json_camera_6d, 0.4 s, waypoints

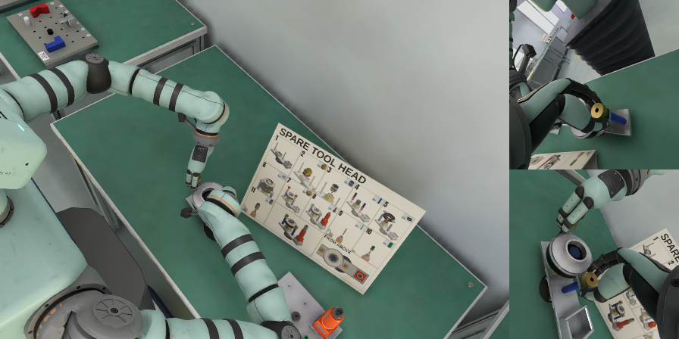R -78 105 1060, -9 56 83, 24 -79 56, 30, tips 13 17 105, 21 60 106, 5 60 105. L -158 23 1105, -10 54 84, 20 -81 55, 31, tips 13 -17 105, 20 -61 105, 6 -61 105. Base. Camera 1080, 10 -55 -83
{"right": {"position": [-0.078, 0.105, 1.060], "rotation": [-0.966, -0.251, 0.066, 0.244, -0.792, 0.560], "gripper": 0.030, "thumb": [0.013, 0.017, 0.105], "index": [0.021, 0.060, 0.106], "middle": [0.005, 0.060, 0.105]}, "left": {"position": [-0.158, 0.023, 1.105], "rotation": [-0.974, -0.225, 0.024, 0.201, -0.812, 0.547], "gripper": 0.031, "thumb": [0.013, -0.017, 0.105], "index": [0.020, -0.061, 0.105], "middle": [0.006, -0.061, 0.105]}, "base": [0.000, 0.000, 0.000]}

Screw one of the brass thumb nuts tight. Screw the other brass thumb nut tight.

{"right": {"position": [-0.077, 0.104, 1.060], "rotation": [-0.840, 0.404, -0.363, -0.534, -0.731, 0.424], "gripper": 0.030, "thumb": [0.013, 0.018, 0.104], "index": [0.020, 0.060, 0.106], "middle": [0.005, 0.060, 0.105]}, "left": {"position": [-0.159, 0.022, 1.105], "rotation": [-0.784, 0.473, -0.401, -0.612, -0.694, 0.378], "gripper": 0.031, "thumb": [0.012, -0.017, 0.104], "index": [0.020, -0.061, 0.105], "middle": [0.006, -0.061, 0.106]}, "base": [0.000, 0.000, 0.000]}
